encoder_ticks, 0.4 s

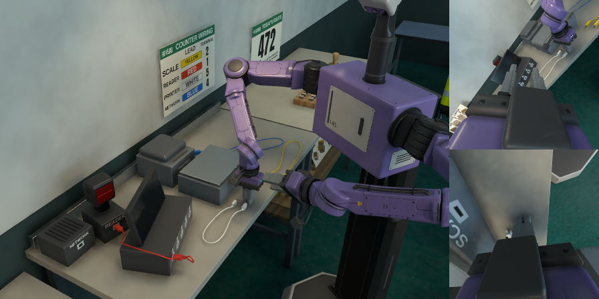R joints 89 49 56 120 -89 -72 -120, 372 -173 15, 0 0 -100, -60 80 0, 4. L joints 105 74 65 125 -13 -28 -125, 458 92 296, 25 -92 -30, -63 8 -77, 32. Torso joints 845. Base. Camera 1017 903 992, -39 -76 -52, -89 45 1
3066,2603,2691,3419,1037,1224,679,4,3239,2892,2788,3472,1895,1725,626,32,845,0,0,2048

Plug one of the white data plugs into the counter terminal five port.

3123,2591,2715,3407,1178,1178,638,0,3177,2844,2807,3452,1915,1772,556,32,845,0,0,2048
